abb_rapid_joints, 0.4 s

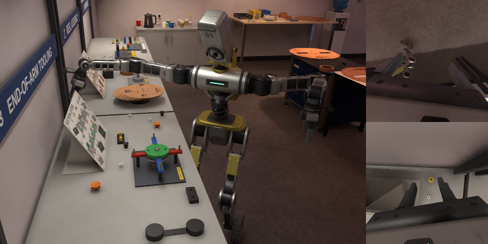R joints 87 99 -79 54 -94 70 -1, 278 -800 197, 32 -31 -89, -69 -72 0, 50. L joints 87 121 -77 128 -82 97 -74, 199 470 187, 0 0 -100, 99 15 0, 110. Torso joints 392. Base. Camera 1658 371 877, -85 -30 -43, -35 94 2
T_ROB_R: MoveAbsJ [87.0,99.0,-78.9,54.1,-93.6,70.3,-1.5], vmax, fine, tool0;
T_ROB_R: g_MoveTo 50.4;
T_ROB_L: MoveAbsJ [86.8,121.3,-77.1,128.0,-82.4,96.8,-74.2], vmax, fine, tool0;
T_ROB_L: g_MoveTo 110.0;
Set_torso [392.1];
Set_base [0.0,0.0,0.0];

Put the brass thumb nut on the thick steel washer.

T_ROB_R: MoveAbsJ [78.6,94.4,-96.8,46.9,-73.6,50.7,-6.7], vmax, fine, tool0;
Set_base [-0.3,0.0,0.0];
